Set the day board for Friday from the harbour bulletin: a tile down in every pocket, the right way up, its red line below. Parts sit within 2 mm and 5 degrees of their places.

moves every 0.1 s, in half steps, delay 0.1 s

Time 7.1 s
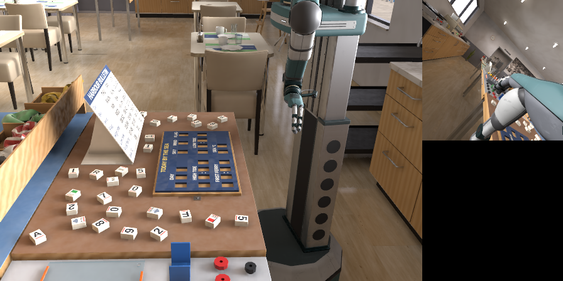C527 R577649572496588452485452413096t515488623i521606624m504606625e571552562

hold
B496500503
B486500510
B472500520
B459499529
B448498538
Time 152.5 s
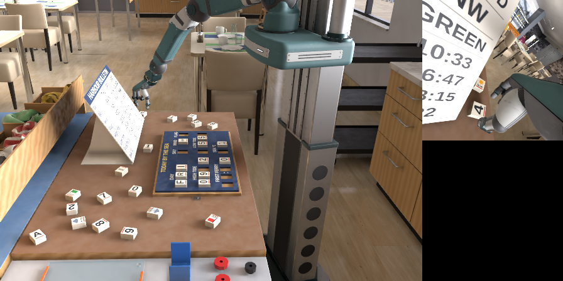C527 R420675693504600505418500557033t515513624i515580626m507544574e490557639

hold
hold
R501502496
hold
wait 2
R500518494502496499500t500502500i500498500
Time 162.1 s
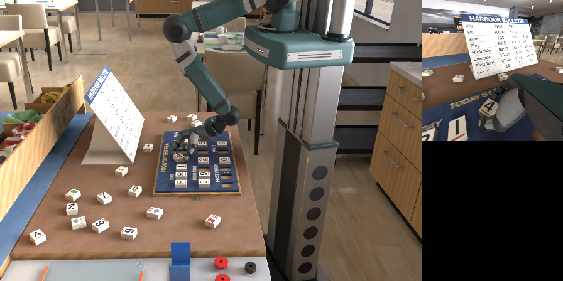C527 R474679576456575450425500566031t515515624i515579626m506543574e473567585

hold
hold
Rt500506500i500493499
Rt500512500i500486499
Rt500512500
Rt500501500i500498500
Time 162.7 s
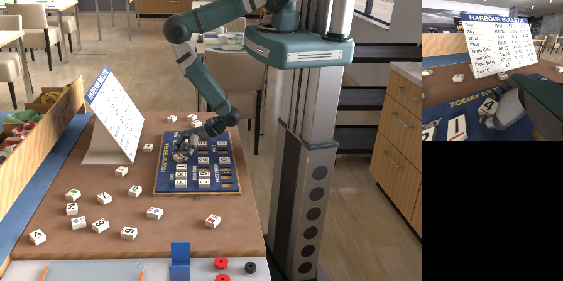C527 R474679576456575450425500566021t515521625i515571625m507543574e473567586

R498500499502498499500t500502499i501497499m500500498
R494498498518486487500m500500497
R493496496534470474500t501507499i501493499m500500497
R491494493548454470500m500500497
R491494493553442474500m500500497
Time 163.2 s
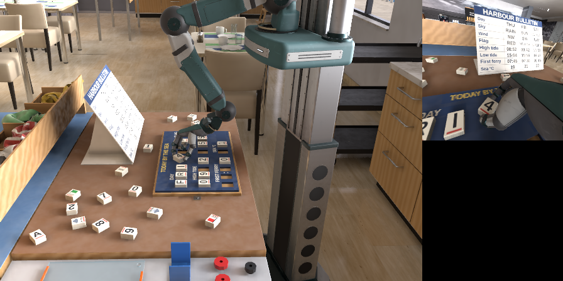C527 R473679576476589461414499550021t515521624i515571625m507543571e470556585

R492496491554436478500
R494498490551434483500
R496498491544438492500
R498496493536448498500t500506499m500501499
R501484496521468500500
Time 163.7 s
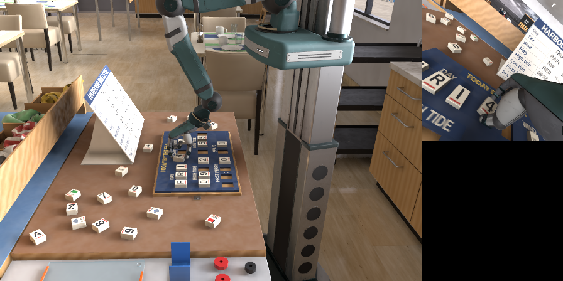C527 R473679576499600497400499497021t515521624i515571625m507543568e469544580

R507470496507488498500
R528456481499494496500
R556454464494494490500
R584476445494488486500
R597506436493484481500
